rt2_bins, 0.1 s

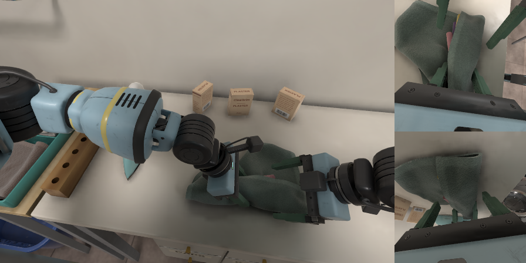R 413 -143 869, 20 56 -80, -97 0 -24, 99. L 415 -68 842, 1 -56 -83, -100 0 -1, 54. Base. Head 9 49. Camera 200 12 1281, 65 10 -75, 15 -99 0

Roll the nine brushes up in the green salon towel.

0 132 128 127 130 124 128 25 128 128 128 128 128 128 130 128 128 128 128 128
